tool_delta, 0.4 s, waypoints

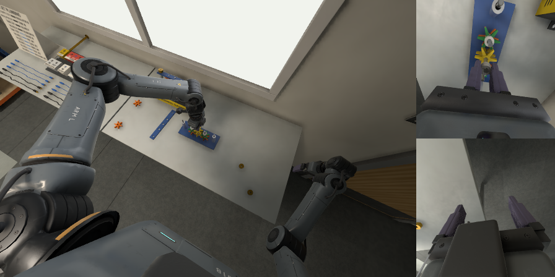R 510 747 90, 0 100 0, 89 0 -46, 94. L -59 717 351, 0 100 1, 45 0 90, 21. Base. Head 28 69. Camera 848, 0 93 36, 100 0 0

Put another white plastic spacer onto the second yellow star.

R500500500 L500501510501500500496 B500500500
